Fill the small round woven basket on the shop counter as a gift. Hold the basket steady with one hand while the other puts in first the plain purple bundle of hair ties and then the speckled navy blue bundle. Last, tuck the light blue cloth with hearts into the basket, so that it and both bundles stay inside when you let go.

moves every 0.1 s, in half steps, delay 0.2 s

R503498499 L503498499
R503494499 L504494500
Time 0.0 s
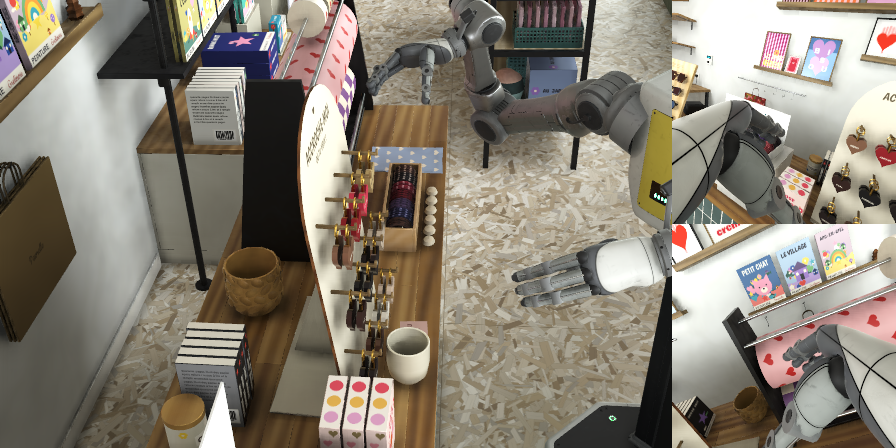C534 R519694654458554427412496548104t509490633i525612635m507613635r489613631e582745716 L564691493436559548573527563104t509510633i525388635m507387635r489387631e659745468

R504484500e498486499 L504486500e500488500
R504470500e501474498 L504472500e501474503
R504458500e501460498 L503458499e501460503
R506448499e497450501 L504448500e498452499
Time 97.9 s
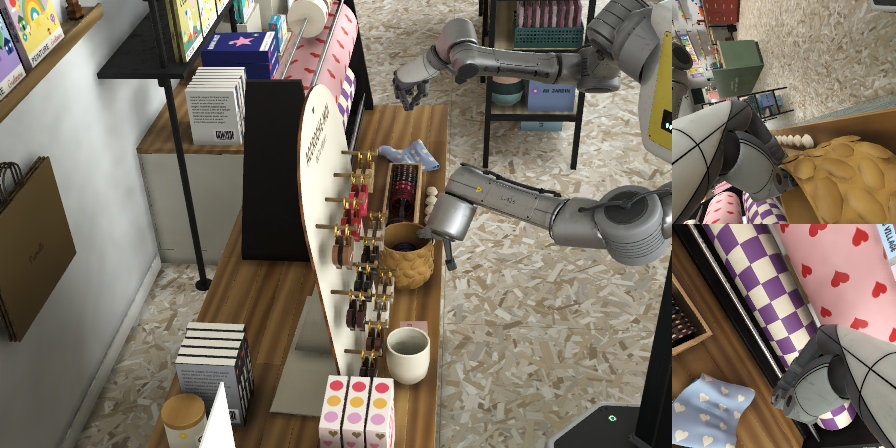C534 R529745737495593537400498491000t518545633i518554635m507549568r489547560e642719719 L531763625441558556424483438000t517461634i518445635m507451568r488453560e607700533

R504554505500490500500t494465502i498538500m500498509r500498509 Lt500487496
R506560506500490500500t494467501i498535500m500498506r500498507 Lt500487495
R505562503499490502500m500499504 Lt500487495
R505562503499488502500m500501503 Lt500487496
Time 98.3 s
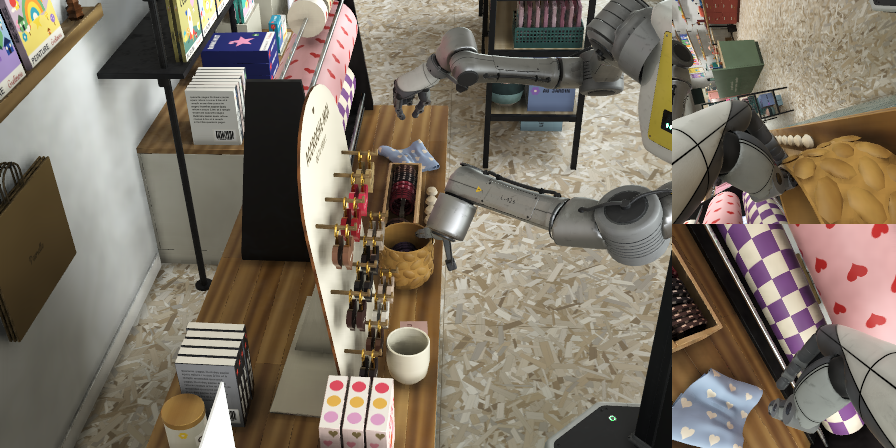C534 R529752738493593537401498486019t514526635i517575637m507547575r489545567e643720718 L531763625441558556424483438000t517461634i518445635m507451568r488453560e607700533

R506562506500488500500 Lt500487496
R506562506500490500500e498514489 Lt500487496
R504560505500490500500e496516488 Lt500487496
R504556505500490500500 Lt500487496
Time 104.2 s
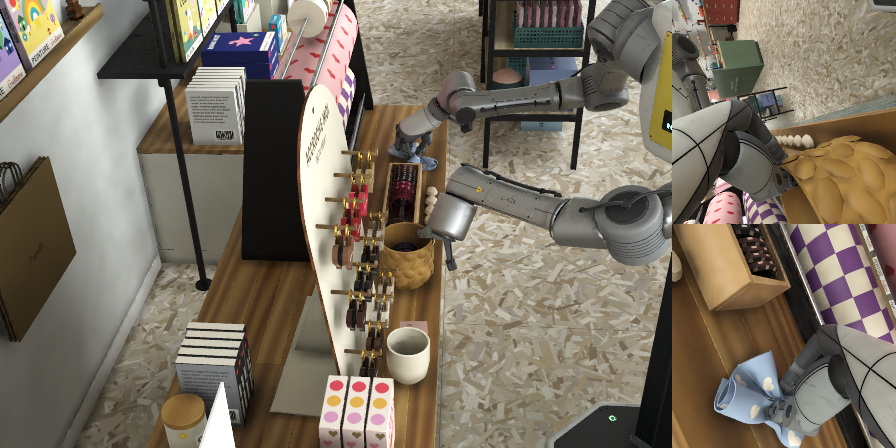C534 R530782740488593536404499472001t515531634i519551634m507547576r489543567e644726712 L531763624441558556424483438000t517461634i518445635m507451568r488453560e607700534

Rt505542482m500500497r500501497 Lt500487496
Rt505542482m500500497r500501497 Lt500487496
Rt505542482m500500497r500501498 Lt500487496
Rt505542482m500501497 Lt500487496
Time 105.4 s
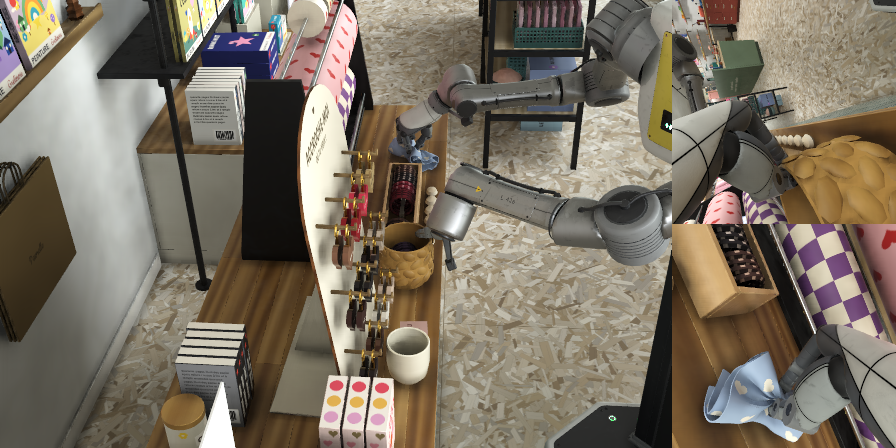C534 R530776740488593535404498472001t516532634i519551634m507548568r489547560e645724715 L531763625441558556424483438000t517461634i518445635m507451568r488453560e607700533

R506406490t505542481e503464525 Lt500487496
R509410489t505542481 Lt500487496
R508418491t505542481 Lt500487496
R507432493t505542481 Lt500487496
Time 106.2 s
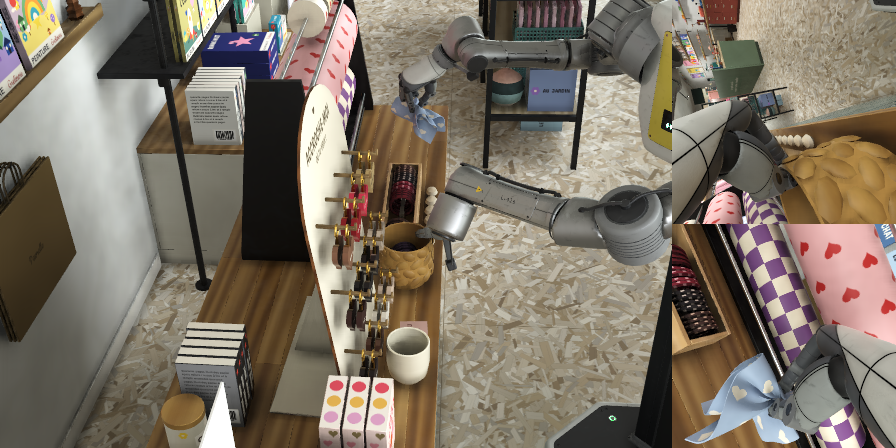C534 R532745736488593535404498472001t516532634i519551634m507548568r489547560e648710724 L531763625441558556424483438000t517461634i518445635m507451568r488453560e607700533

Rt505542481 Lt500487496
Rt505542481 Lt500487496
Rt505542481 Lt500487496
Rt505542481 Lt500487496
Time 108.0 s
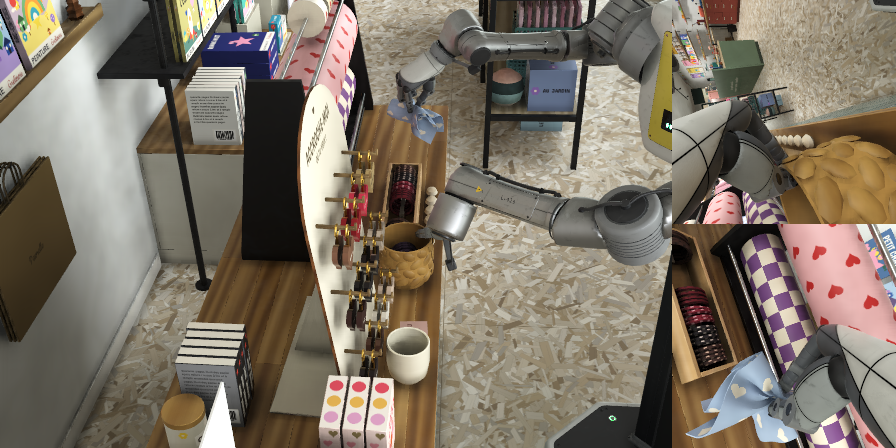C534 R529739721485594531409500458001t516533634i519551634m507548568r489547560e644705727 L531763624441558556424483438000t517461634i518445635m507451568r488453560e607700533

R485480393490466494500t505541482 Lt500487496
R483486392490464494500t505541482 Lt500487496
R482490394490464494500t505541482 Lt500487496
R484494395488464492500t505541481 Lt500487496
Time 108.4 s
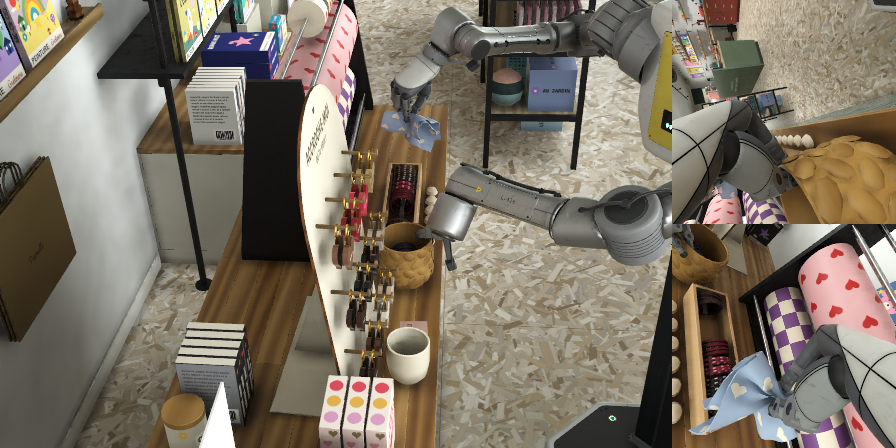C534 R526734700484596521421500439001t516533634i519552635m507548568r489547560e635701731 L531763625441558556424483438000t517461634i518445635m507451568r488453560e607700533

R485496393488462492500t505541481 Lt500487496
R485496393490462494500t505541481 Lt500487496
R484496395490462494500t505541481 Lt500487496
R484498395488464492500t505541481 Lt500487496
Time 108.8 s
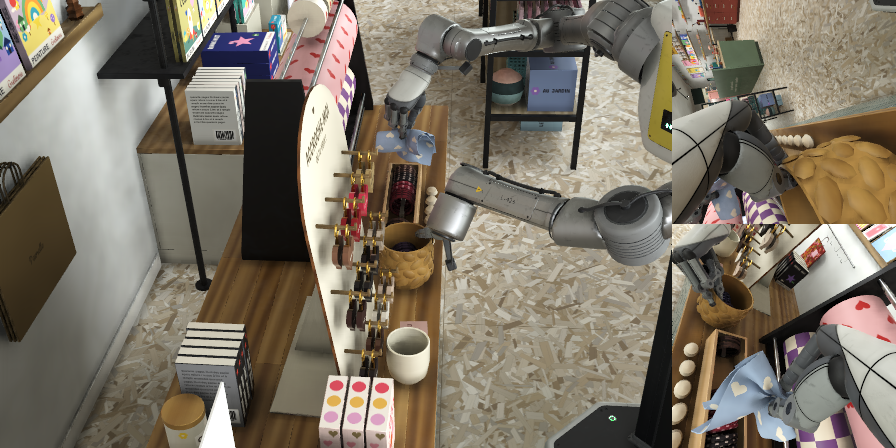C534 R521733675485598510442500419001t516533634i519552635m507548568r489547560e615697732 L531763625441558556424483438000t517461634i518445635m507451568r488453560e607700533

R482498394488464492500t505541481 Lt500487496
R482498394490462494500t505541481e402500471 Lt500487496
R482498394490462494500t505541481 Lt500487496
R482496394487464494500t505541481 Lt500487496
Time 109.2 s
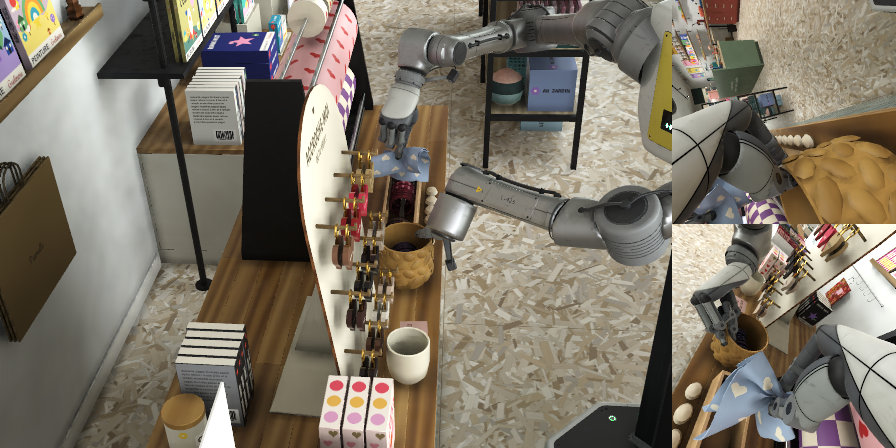C534 R518734655489599501462497408001t516533634i519552635m507548568r489547560e601695729 L531763625441558556424483438000t517461634i518445635m507451568r488453560e607700533

R482496394487464494500t505541481 Lt500487495
R483498397490464494500t505541481 Lt500487495
R483508404490466494500t505541481 Lt500487496
R486526418490472496500t505541481 Lt500487496
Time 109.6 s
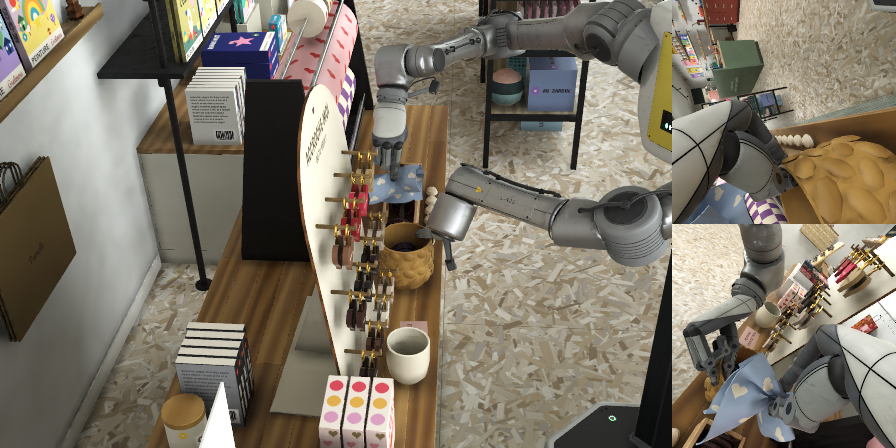C534 R514734634495600493486492401001t516533634i519552635m507548568r489547560e581695721 L531763624441558556424483438000t517460634i518445635m507451568r488453560e607700533

R490544441492482497500t505541481 Lt500487496
R494554468496490500500t505541481 Lt500487496
R498556489t505541481 Lt500487496
R500556496t505541481 Lt500487496
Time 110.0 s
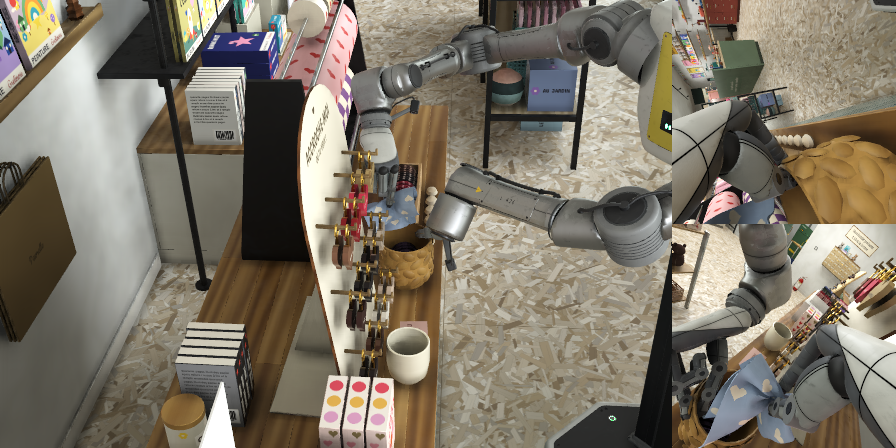C534 R511741616501599487506487401001t516533634i519552635m507548568r489547560e567701708 L530763624441558556424483438000t517461634i518445635m507451568r488453560e607700533

R506554499500500500500t505541481 Lt500487496
R510550499499500497500t505541481 Lt500487496
R514542500500500496500t505541481 Lt500487496
R522538500500500496500t505541481 Lt500487496
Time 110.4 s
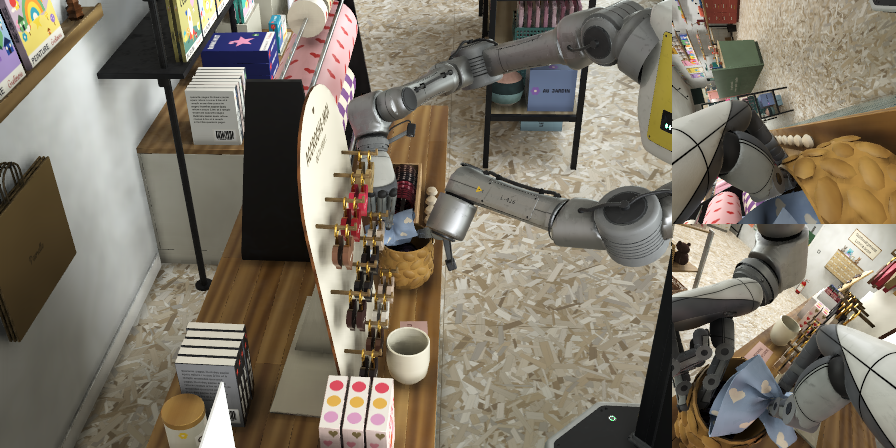C534 R511753615502599486507486401001t516533634i519552635m507548568r489547560e569707706 L531763624441558556424483438000t517461634i518445635m507451568r488453560e607700533

R525532502500498496500t505541481 Lt501486496i502513495
R527528503500498496500t505541481
R526522500500500493500t505541481 Lt502485496i503514495
R529518499500500493500t505541481
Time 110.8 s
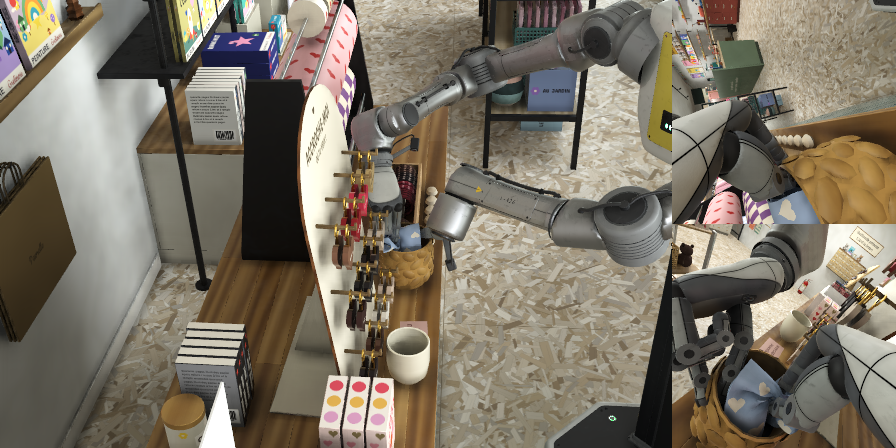C534 R514760615505599486507486401001t516533634i519552635m507548568r489547560e570710706 L531763624441558556424483438000t517461634i518445635m507451568r488453560e607700533

R528516501502498494500t505541481
R526514500500498496500t505541481
R521512501t505541481
Rt505541481
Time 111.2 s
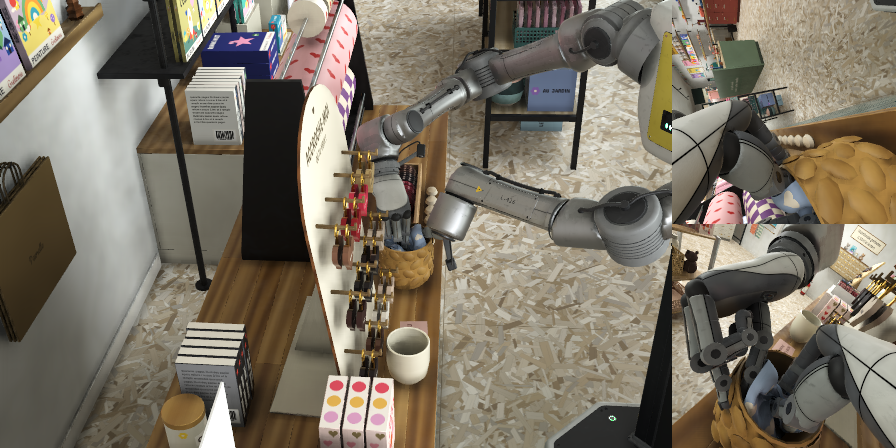C534 R520764615510599487507486401001t516534634i519552635m507548568r489547560e573711707 L531763625441558556424483438000t517461635i521445636m507451568r488453560e607700533

R506510502501500498500t505540481
Rt505540481
R502508501t505540481
Rt505540481
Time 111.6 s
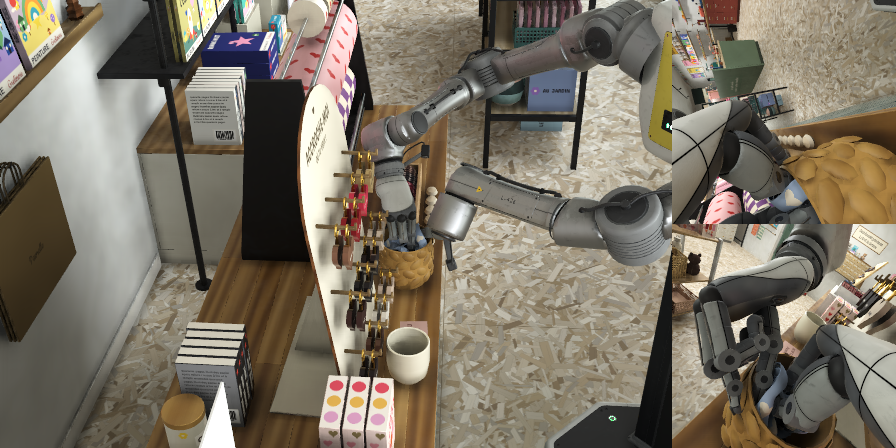C534 R522765615511599487507486401000t516534634i519552635m507548568r489547560e573711707 L531763625441558556424483438000t517461635i521446636m507451568r488453560e607700534

Rt505540481
R503498499t505540481
Rt505540481
Rt505540481
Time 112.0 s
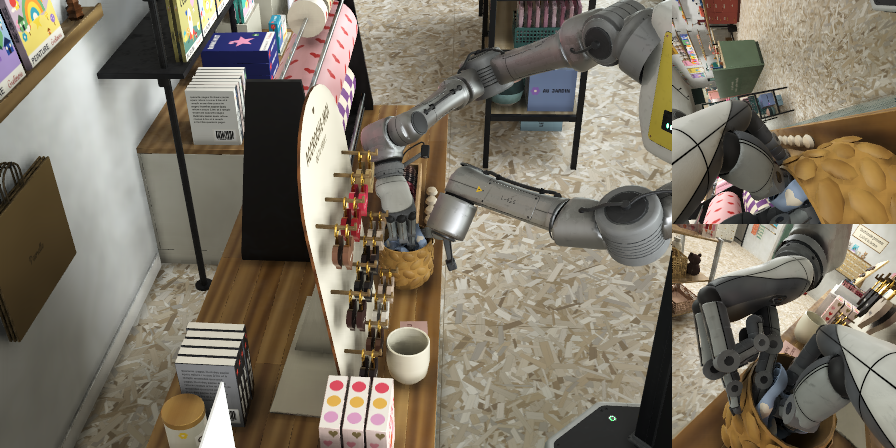C534 R522765615511599487507487401000t516534634i519553635m507548568r489547560e573711707 L531763625441558556424483438000t517461635i521446636m507451568r488453560e607700534

Rt505540481
R502500501t505540481
R503498499t505540481
Rt505540481
Rt505540481
Rt505540481
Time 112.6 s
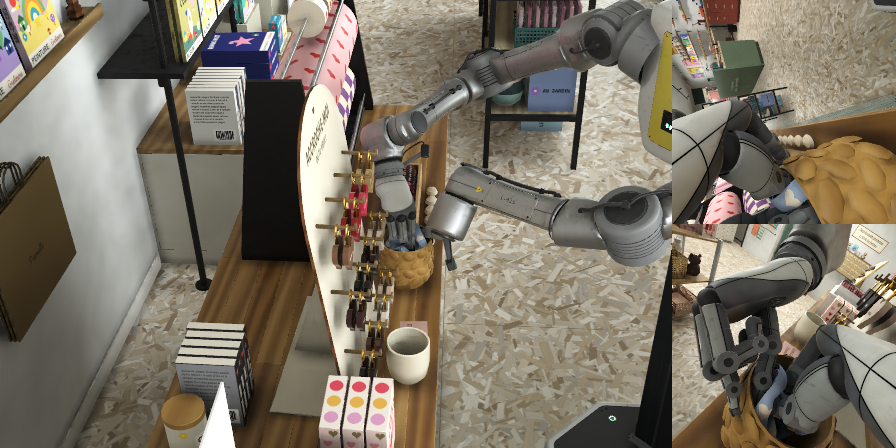C534 R522764615511599487507486401000t516534634i519552635m507548568r489547560e573711707 L531763625441558556423483438000t517461635i521446636m507451568r488453560e607700533

R503498499t505540481
Rt505540481
Rt505540481
Rt505540481
Rt505540481
Rt504534486i506470482m500500501r500499501
Rt501515495i501494496m500499506r500498505
Rt499497499i498516500m500499509r500497508
Rt499492500i498522501m500501508r500499506
Rt498489501i498521500m500500503r500499506
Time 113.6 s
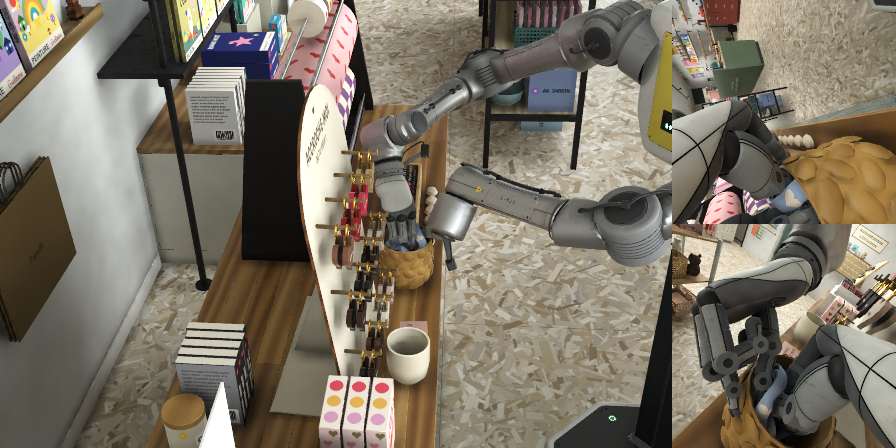C534 R522764615511599487507486401001t516534634i518554635m507548570r489545562e573711707 L531763625441558556424483438000t517461635i521446636m507451568r488453560e607700533

Rt498491501i499511500m500500502
Rt499494501i500502500
Ri500498500m499500502
Ri500501500m499499502
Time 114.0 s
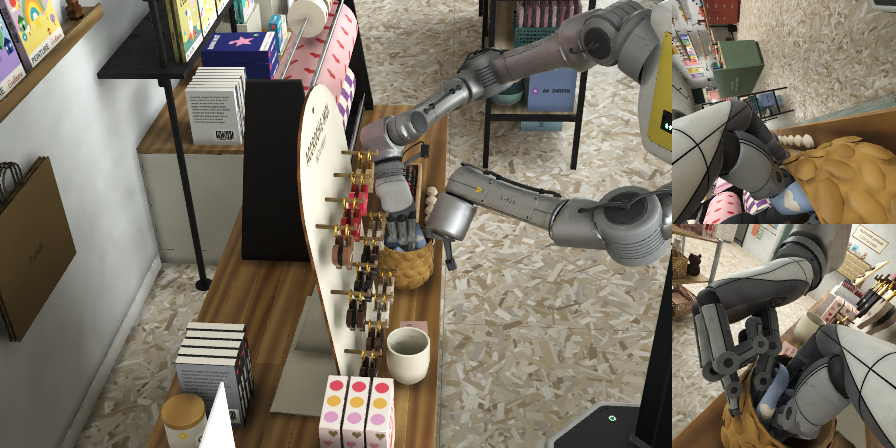C534 R522764615511599487507486401019t515527634i516577635m507548577r489543571e573711707 L531763625441558556423483438000t517461635i521445636m507451568r488453560e607700533

Rt501507499i501496499r500500499
R501496503499500502500t501513497i501491498m500500498r500500497
R497492508498500506500t502519495i502484496m500500496
R495478508496502510500t501517495i501485496r500500497
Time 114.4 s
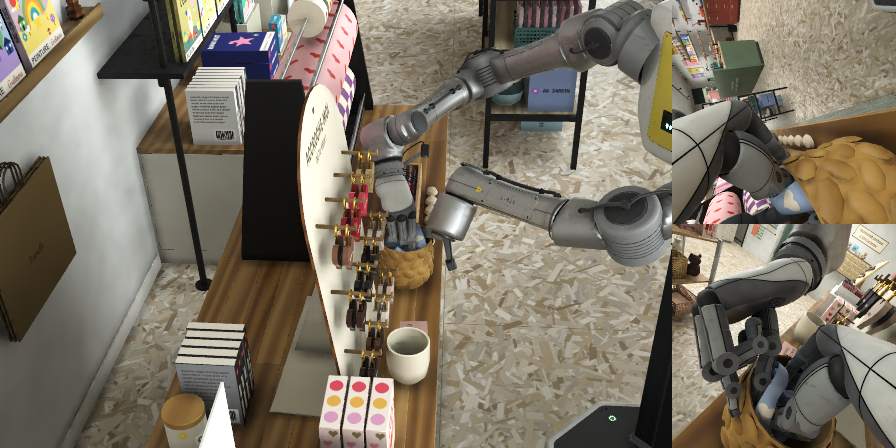C534 R522764615511599487507486401016t515528634i517575635m506547580r489543571e573711707 L531763625441558556423483438000t517461635i521446636m507451568r488453560e607700533

R496464507494502510500t498489502i498508502m500500502r500500503
R496452510491502511500t497483504i498513503m500500502
R496444517487500509500t496482504i498512503m500500502r500500503
R494440525486500503500t499494501i500503501m500500502
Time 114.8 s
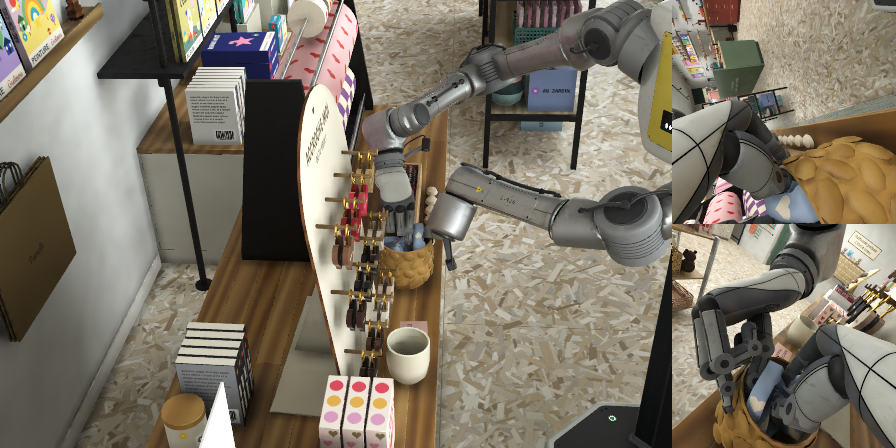C534 R520758617504598483507483402013t515530633i516573635m507547578r489543571e576709710 L531763625441558556423483438000t517461635i521445636m507451568r488453560e607700533

R494442532484500499500t500501500i500499500
R495452530484500499500
R497462524487500499500
R499476513492500497500
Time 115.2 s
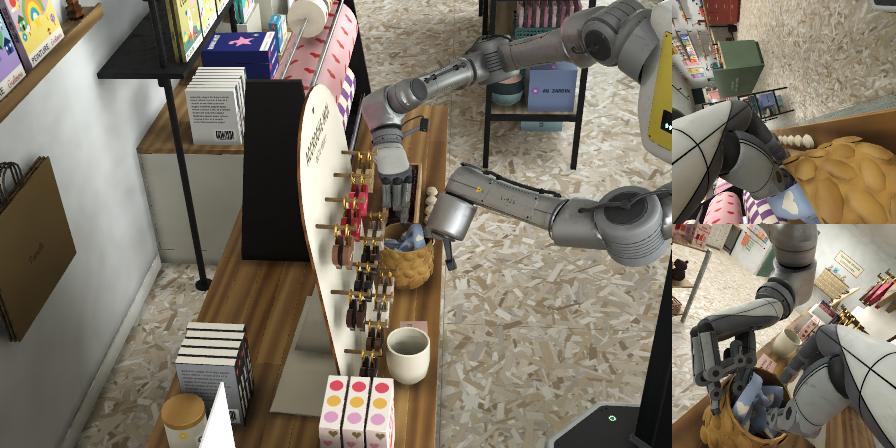C534 R518748622502596474507474404020t514525635i516576636m507547580r489543571e578706714 L531763625441558557423483438000t517461635i521445636m507451568r488453560e607700533

R501488506
hold
hold
Rt501504500i500497500
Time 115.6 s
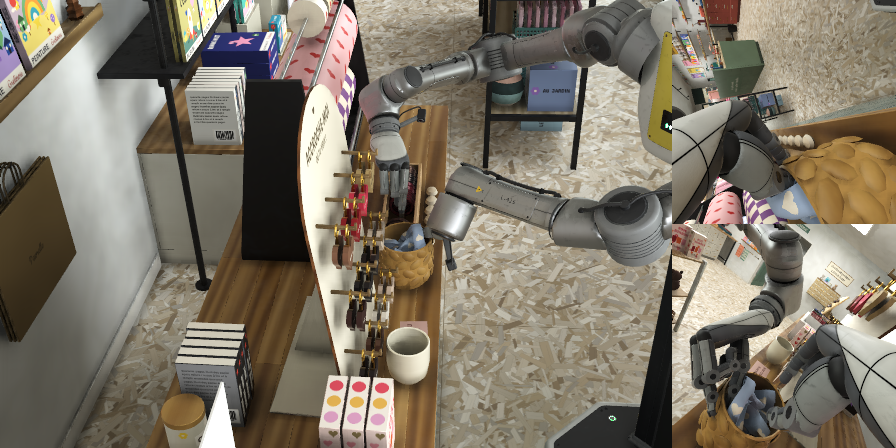C534 R518744624503595469507469405019t515526635i516576636m507547580r489543571e581706715 L531763625441558556423483438000t517461635i521445636m507451568r488453560e607700533

Rt501506500i500494500
Rt501506500
Rt501505500i500494500
Rt501505500i500494500
Rt501505500i501494500
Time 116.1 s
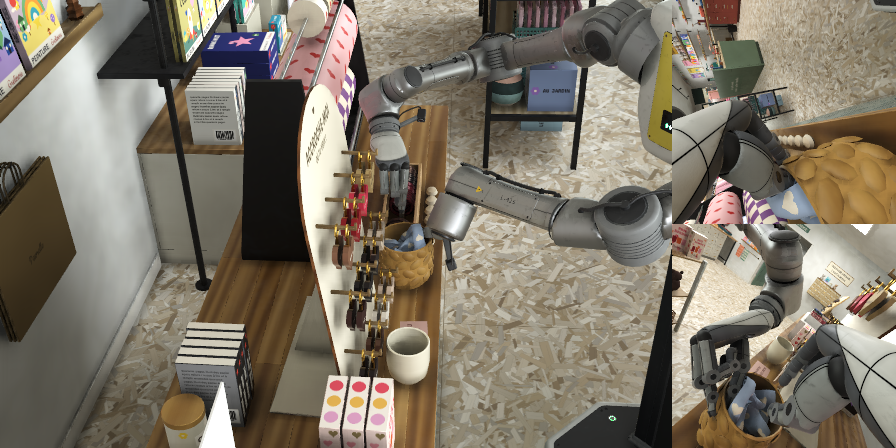C534 R518744624503595469507469405011t515531635i516571636m507547580r489543571e581706716 L531763625441558556423483438000t517461635i521445636m507451568r488453560e607700533

Rt501505500i501494500
Rt501505500i501494500
Rt501505500i500494500
Rt501505500i500494500
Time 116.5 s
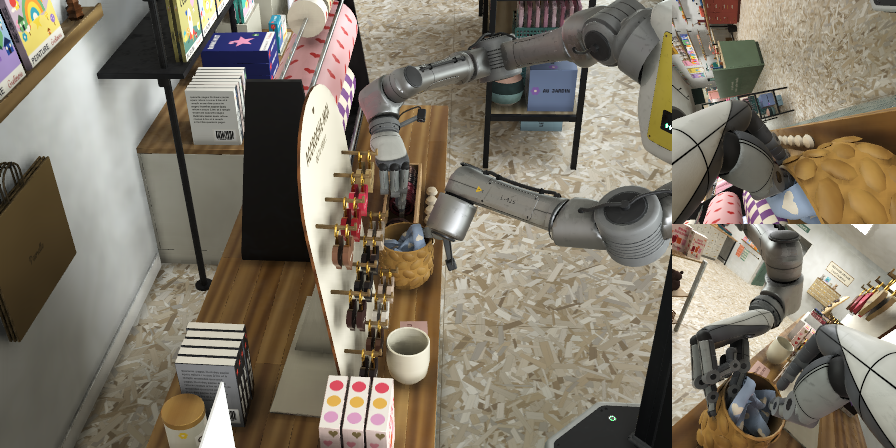C534 R518744624503595469507469405001t516538635i517563636m507547580r489543571e581706716 L531763625441558556423483438000t517461635i521445636m507451568r488453560e607700533

Rt501505500i501494499
Rt500502500i501496499
R505498496502498501500t501512496i502486495m500500499r500500498
R514502485507496500500t503526489i505473488m500500497r500500497
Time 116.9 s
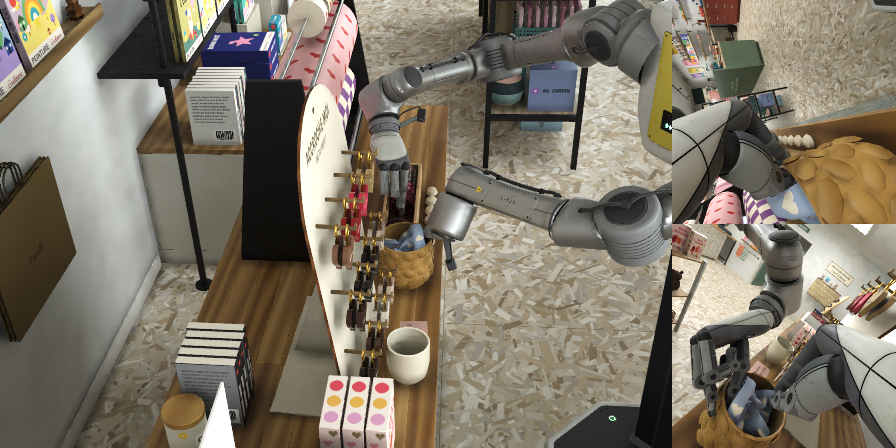C534 R518744624503595469507469405000t517543635i518557636m507547580r489543571e581706716 L531763625441558556423483438000t517461635i521445636m507451568r488453560e607700533

R524508473514492497500t505537480i508462478m500500496r500500497
R534512462519488496500t505538479i508462477r500500497
R535518460520486494500t504531485i506470484m500500497r500500497
R525530471517490496500t504532484i507468482m500500497r500500497
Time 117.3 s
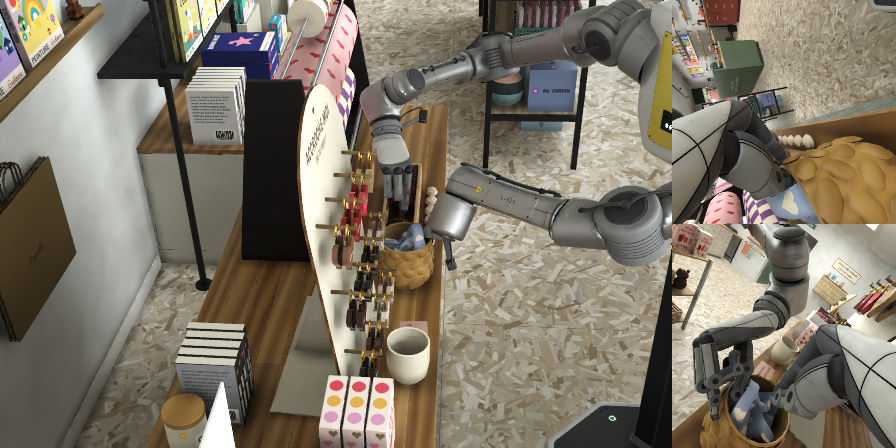C534 R520745622505596474510473404000t518545634i518554635m507547577r489543569e578704715 L531763625441558556424483438000t517461635i521445636m507451568r488453560e607700533

R517540485t504532484m500500497r500500497
R508544495503498499500t504532484m500500497r500501497
R503544499t505538479i508462477m500500497
R497540501t505538479m500500497r500501498
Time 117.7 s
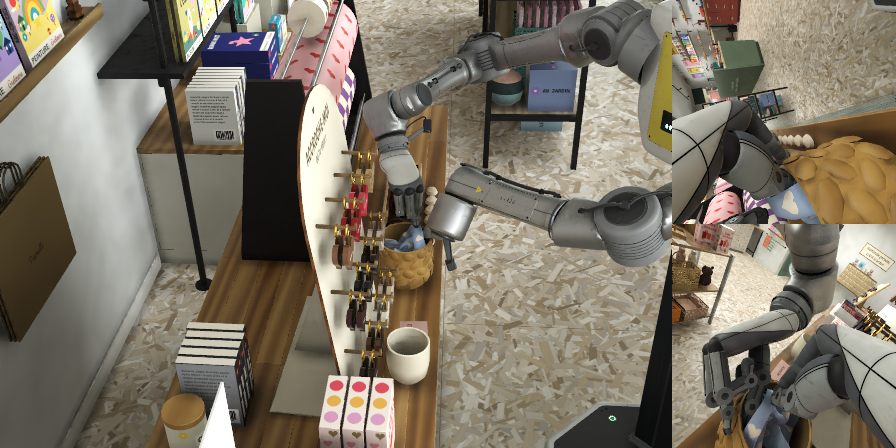C534 R525751616509599485516484403000t518545634i518554635m507547573r490543565e573704711 L531763624441558557423483438000t517461635i521445636m507451568r488453560e607700533

R493536500t505538479m500501497r500501498
R493534500t505537479
R493530500t505537480m500501498r500501499
R493528500t505537480r499501499
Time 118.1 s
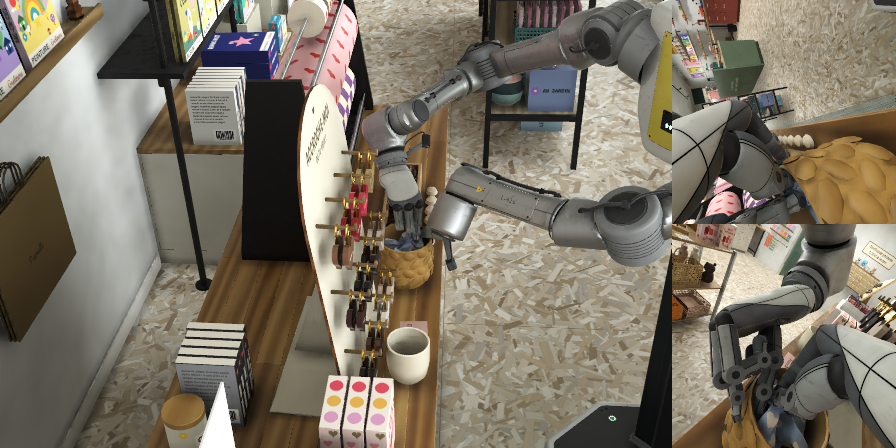C534 R524761616510598486516484403000t518545634i518555635m507548569r489545562e573709708 L531763624441558556424483438000t517461635i521445636m507451568r488453560e607700533

R493518500t505537480
R494492501t505537480r500501499
R494472501t504536480
R493454503497502501500t505536480
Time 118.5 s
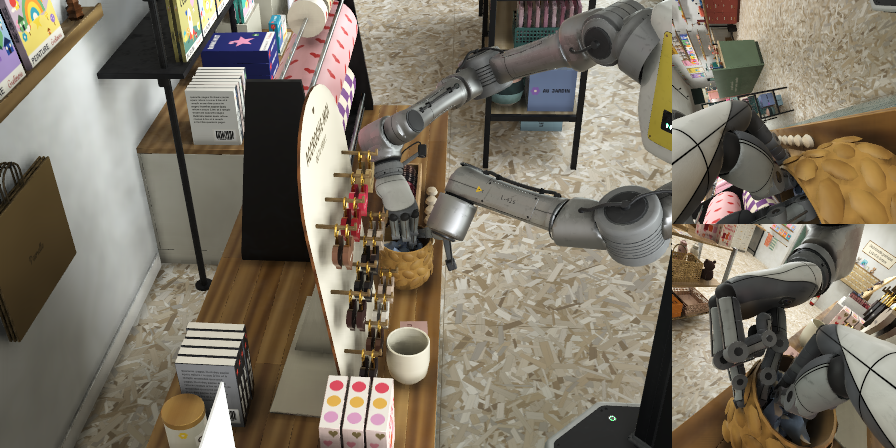C534 R522765616510598485516484403000t518547634i518555636m507548568r489546561e573711707 L531763624441558556424483438000t516461635i521446636m507451568r488453560e607700533

R494440510496504500500t505536479
R492434523488508500500t505536479
R491434530485510498500t505536480
R491444530485510498500t505536480
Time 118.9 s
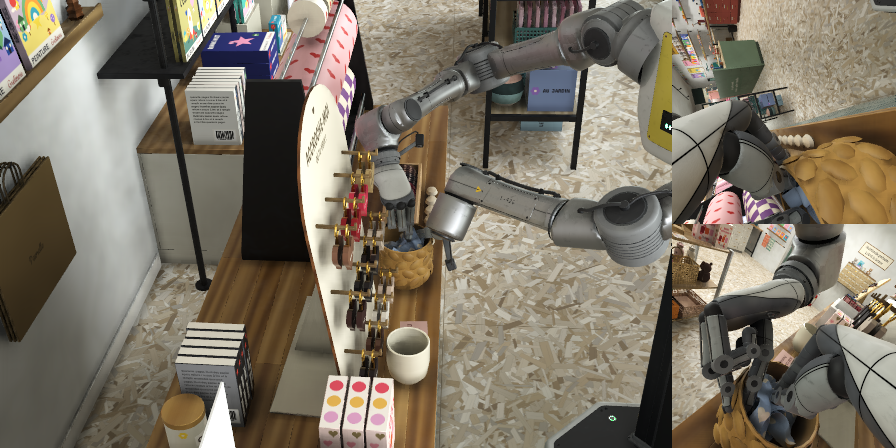C534 R520755617509598483514482403000t518546634i518555636m507548568r489547560e573706710 L531763624441558556423483438000t517461635i521446636m507451568r488453560e607700533

R492458523489508498500t505536480
R497478512t504534482i507464479
R502492501498502499500t504534482r500500501
Rt504534482i507465480m500500501
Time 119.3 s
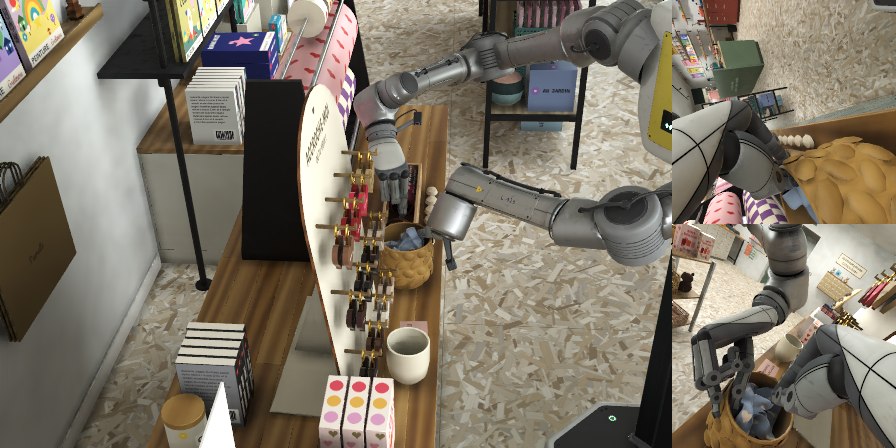C534 R518745622509596474508473404000t518546634i518555636m507548568r489547560e576704714 L531763625441558556424483438000t517461635i521446636m507451568r488453560e607700533

Rt504534482i507464479
Rt504534482
Rt504534482
Rt504534481
Rt504534481
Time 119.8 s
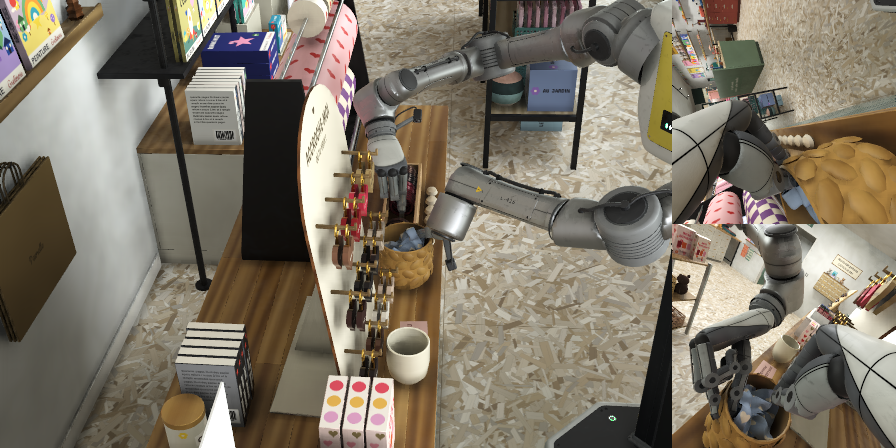C534 R518745623509596473507473404000t518546634i518555636m507548568r489547561e576704714 L531763625441558556423483438000t517461635i521446636m507451568r488453560e607700533

Rt504535481
Rt505536480i508462477
Rt505536480m500500499
Rt505536480
Rt505536480r500500499
Rt505536480
Rt505536480
Rt505536480
Rt505536480
Rt505536480
Rt505536480
Rt505536480
Rt505536480
Rt505536480
Rt505536480
Rt505536480
Rt505536480
Rt505536480
Rt505536480
Rt505536480
Rt505536480
Rt505536480
Rt505536480
Rt505536480
Rt505536480
Rt505536480
Rt505536480
Rt505536480
Rt505536480
Rt505536480
Rt505536480
Rt505536480
Rt505536480
Rt505536480
Rt505536480
Rt505536480
Rt505536480
Rt505536480
Rt505536480
Rt505536480
Rt505536480
Rt505536480
Rt505536480
Rt505536480
Rt505536480
Rt505536480
Rt505536480
Rt505536480
Rt505536480
Rt505536480
Rt505536480
Rt505536480
Rt505536480
Rt505536480
Rt505536480
Rt505536480
Rt505536480
Rt505536480
Rt505536480
Rt505536480
Rt505536480
Rt505536480
Rt505536480
Rt505536480
Rt505536480
Rt505536480
Rt505536480
Rt505536480
Rt505536480
Rt505536480
Rt505536480
Rt505536480
Rt505536480
Rt505536480
Rt505536480
Rt505537480
Rt505537480
Rt505536480i508463478
Rt505535481i508464479
Rt505535481
Rt505536480i508463478
Rt505536480
Rt505536480
Rt505536480
Rt505536480
Rt505536480
Rt505536480
Rt505536480
Rt505536480
Rt505536480
Rt505536480
R503498499502502501500t504533483i507466481m500500501r500500501 Lt501486496i499513495m500501501r500500501
R503500499507506504500t501515493i503484492m500499505r500498505 Lt500494497i498503498m500502505r501502504
R501502498512512508500t498493499i499508499m500501508r500497508 Lt499505499i497490500m500501506r501503508
R502502497517518511500t497483500i497519501m500499510r500500507 Lt499509499i498483500m500501509r500500507
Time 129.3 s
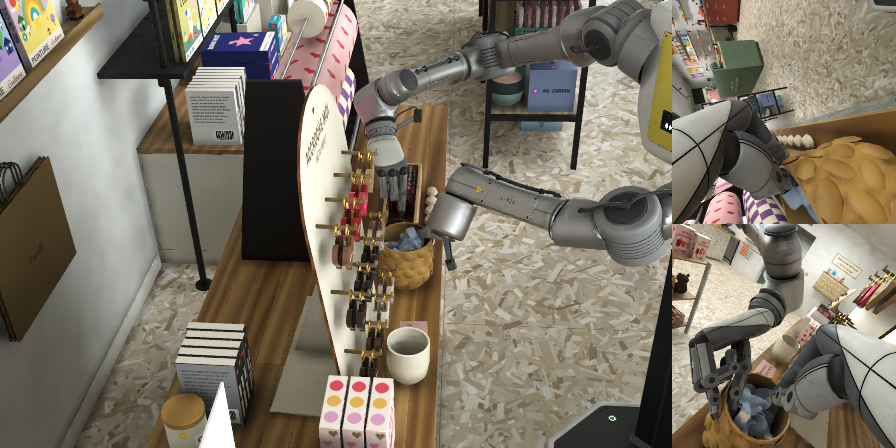C534 R518745623508597475506475403000t518545634i519555636m507548569r489546562e576703714 L531763624441558556424483438000t516462635i519446635m507452569r489454561e607700533

R503502495522524514500i498517501m500499508r500499506 L504488500t499509500i498481499m500501508r500501506
R505502496524526515500i498511500m500500502r500499504 L506472502i498489500m500500502r500501504e489474495
R506504494524526518500m500500501 L507456500t500502500i499497500m500500502e484458485
R506504494523526519500 L509448496i500501500e485456479
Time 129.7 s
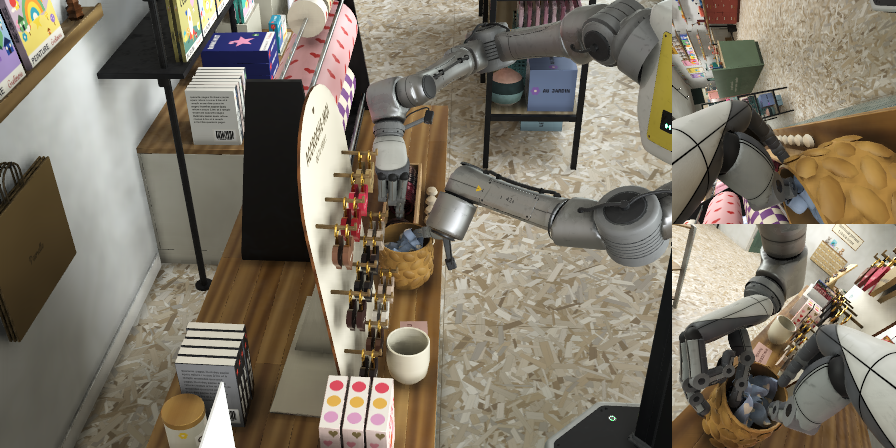C534 R517746623498599487494487401013t515530634i517572636m507547580r489544570e577699717 L530762625441558556424483438013t515470634i517428635m507454579r489456569e607700533

R506506494522526521500 L515442484e493462462
R508508495521526523500 L526440462e502462437
R511508498519524526500 L536438440e513470416
R513508499515522529500 L541438424e521472407
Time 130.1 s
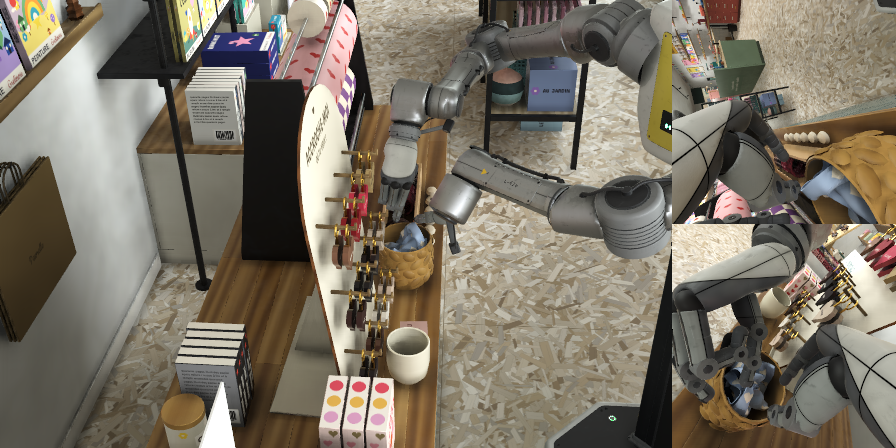C534 R517748623485599505477501403016t515528634i516573635m507547580r489543571e578699717 L532752623441558556424482438014t515471634i517428635m507454580r489457571e604691526

R515510502514522530500 L544440419e528472407
R517512506512520534500 L545442417e531466411
R521512508508514536500 L544442419e535466415
R526512512501510539500 L542444423e537468424
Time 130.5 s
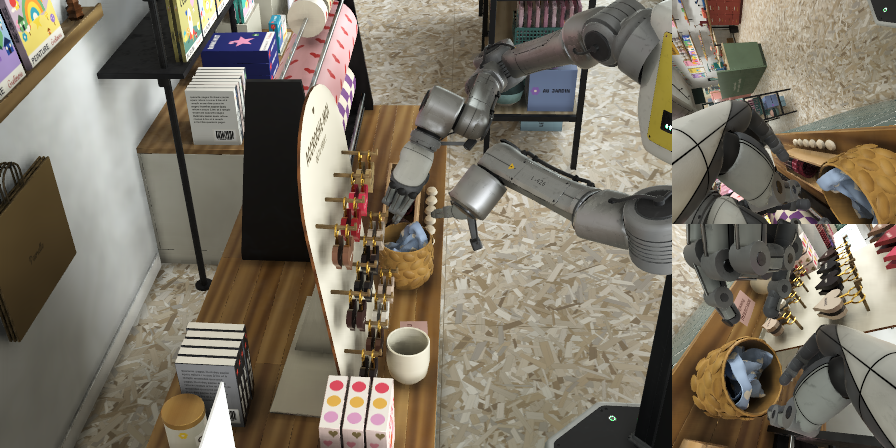C534 R518749623468593519460505408016t515528634i516573635m507547580r489543571e583710714 L541739607441558556424482437014t515471634i517428635m507454580r489457571e608683507

R528514515499504539500 L539448428e538474432
R530514517495500537500 L535454437e536476443
R528512515493496533500 L529462447
R524510515494494527500 L523472460
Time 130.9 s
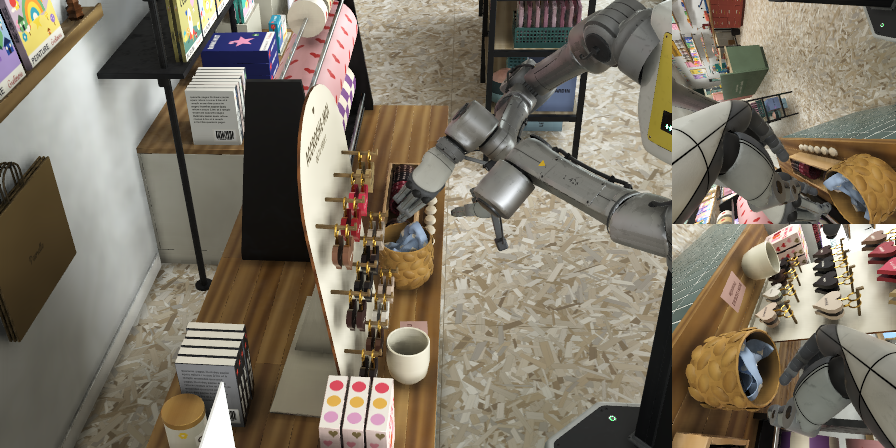C534 R521751626446581521455493411016t515528634i516573635m507547580r489543571e599723712 L548728592441558556424482437014t515471634i517428635m507454580r489457571e616675490

R517510513496494521500 L514480474
R511508509496494517500 L506490487
R508504505497496512500
L503500499
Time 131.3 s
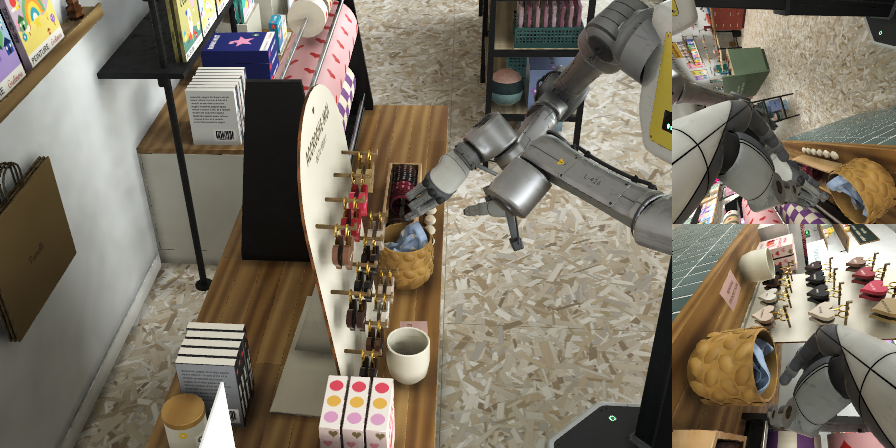C534 R525753628432571515461482410016t515528634i516573635m507547580r489543571e619729712 L552723584441558556424482438014t515471634i517428635m507454580r489457571e622672482

R504498500
hold
hold
hold
R503510499
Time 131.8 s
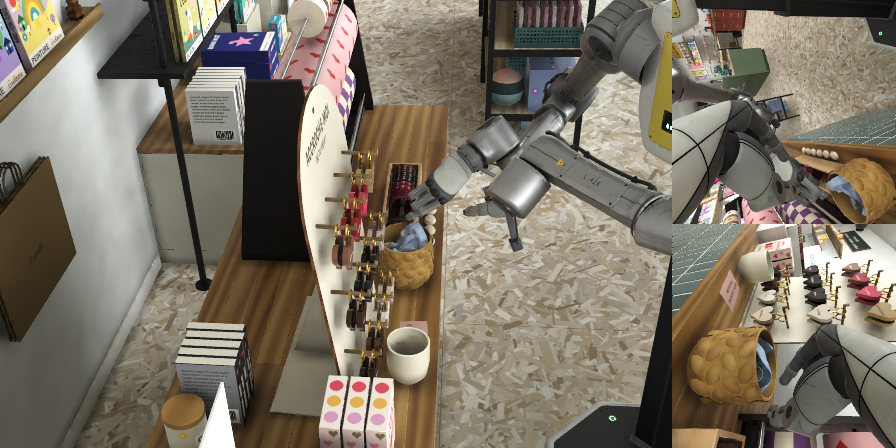C534 R525753629429569514463479410016t515528634i516573635m507547580r489543571e624730711 L552723584441558556424483438014t515471634i517428635m507454580r489457571e622672481

R503520499498500499500
R501524498
R501524498
R501524498
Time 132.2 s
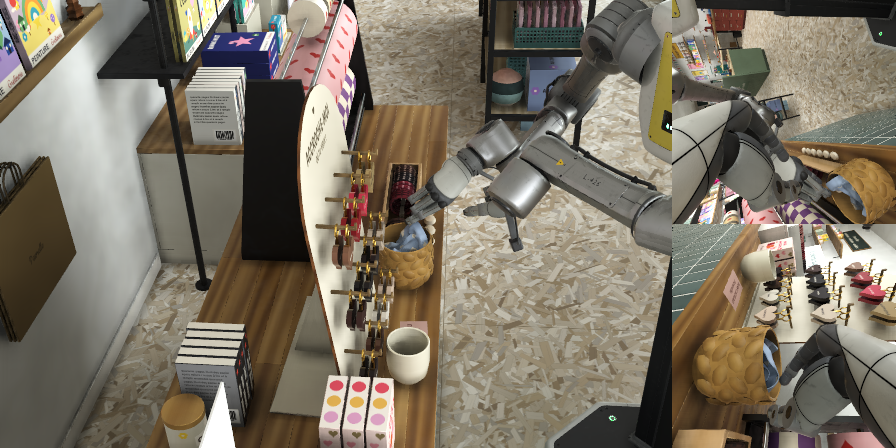C534 R525757629429569513462479410016t515528634i516573635m507547580r489543571e626731710 L552723584441558556424483438014t515471634i517428635m507454580r489457571e622672481

R501524498
R503522499
R503518499
R503510499
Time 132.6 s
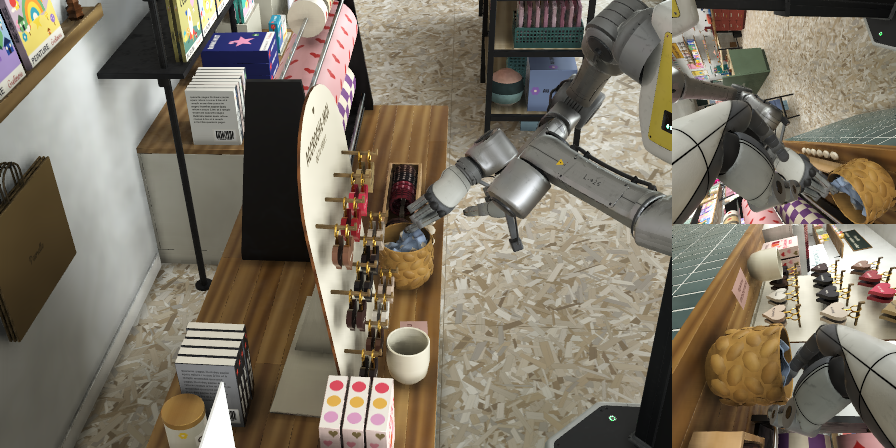C534 R525762628429569513462479410016t515528634i516573635m507547580r489543571e628733708 L552723584441558556424483438014t515471634i517428635m507454580r489457571e622672481

hold
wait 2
Rt501504500i500498500
Rt501505500i500496500
Rt501505500
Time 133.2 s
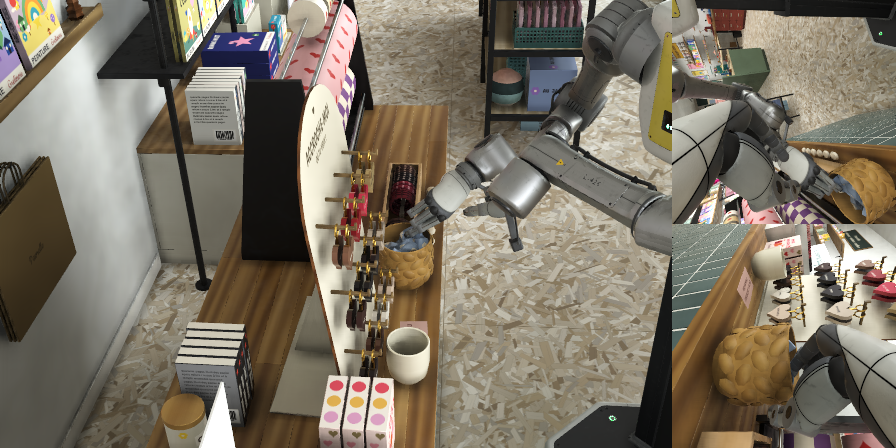C534 R525764628429569513463479410016t515528634i516573635m507547580r489543571e628734707 L552723584441558556424483438014t515471634i517428635m507454580r489457571e622672481

Rt500504500i500496500
Rt500503500i500496500
Rt500503500i500496500
Rt500503500i500496500
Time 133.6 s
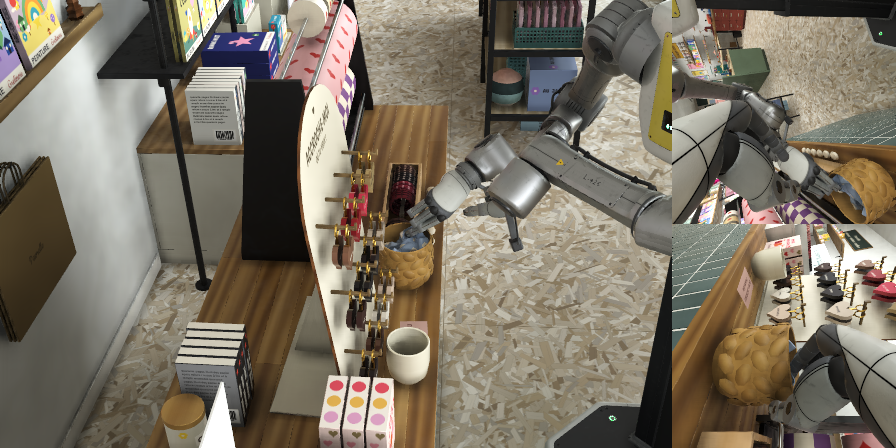C534 R525764628429569513463479410008t516534634i516569635m507547580r489543571e628734707 L552723584441558556424483438014t515471634i517428635m507454580r489457571e622672481

Rt501503500i501496500
Rt501503500i501495500
Rt501503500i501495500
Rt500503500i500495500
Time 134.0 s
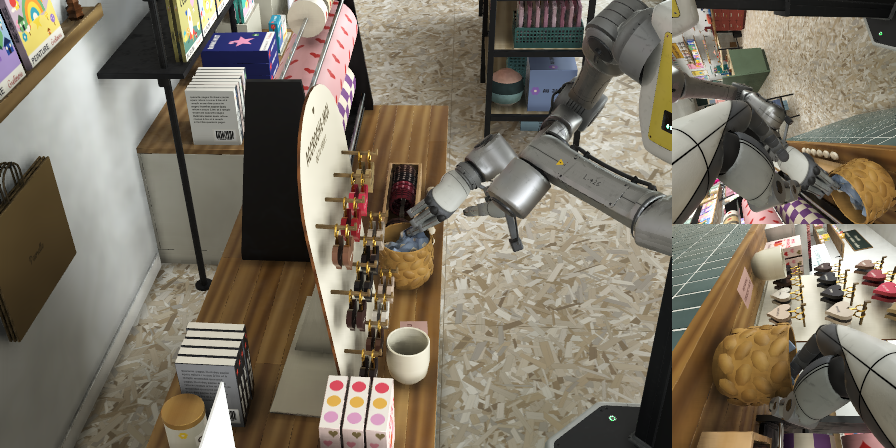C534 R525764628429569513463479410002t516538634i517564635m507547580r489543571e628734707 L552723584441558556424483438014t515471634i517428635m507454580r489457571e622672481

Rt500503500i500495500
Rt500499500i501494499
Ri501493499
Ri501493499
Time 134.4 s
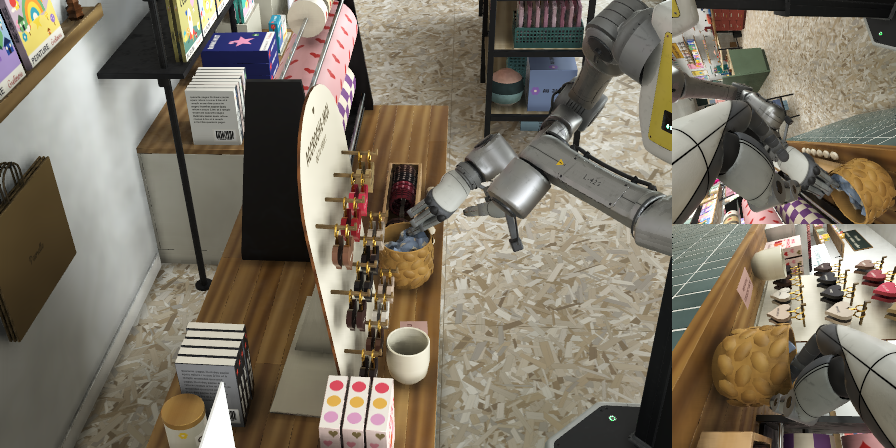C534 R525763628429569513463479410000t517540634i517561636m507547580r489543571e628734707 L552723584441558556424483438014t515471634i517428635m507454580r489457571e622672481

Ri501493498
Rt501505499i501495499
Rt501513496i502488496m500500498r500500498
Rt503522492i504479491m500500496r500500497
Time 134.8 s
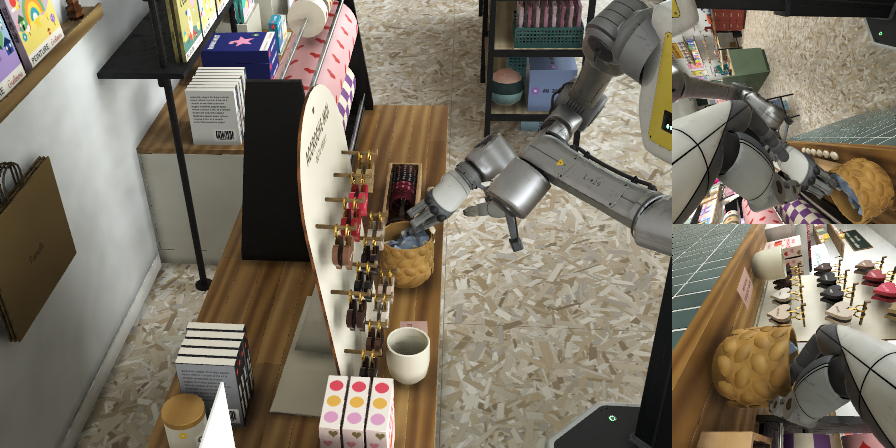C534 R525763628429569513463479410000t516536635i518556636m507547580r489543571e628734707 L552723584441558556424483438014t515471634i517428635m507454580r489457571e622672481

Rt503526490i504476489r500500497
Rt503528489i505474488m500500497r500500497
Rt503528489m500500497r500500497
R503494499t503528489m500500497r500500497
